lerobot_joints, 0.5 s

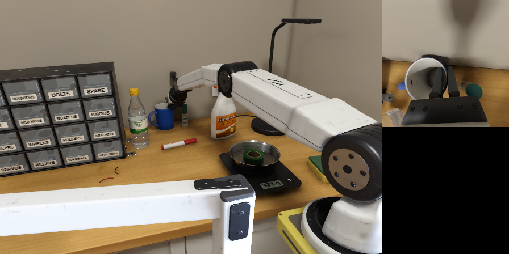R joints -11 77 33 1 22 0, 883 149 86, 73 14 -67, 19 -98 0, 9. Camera -119 298 455, 88 -20 -42, -24 -97 -4
{"j1.pos": -10.9, "j2.pos": 76.9, "j3.pos": 33.3, "j4.pos": 0.5, "j5.pos": 21.8, "j6.pos": -0.3, "grip.pos": 13}

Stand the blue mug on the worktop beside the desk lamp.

{"j1.pos": -10.9, "j2.pos": 72.1, "j3.pos": 39.4, "j4.pos": 0.0, "j5.pos": 20.5, "j6.pos": -0.1, "grip.pos": 0}
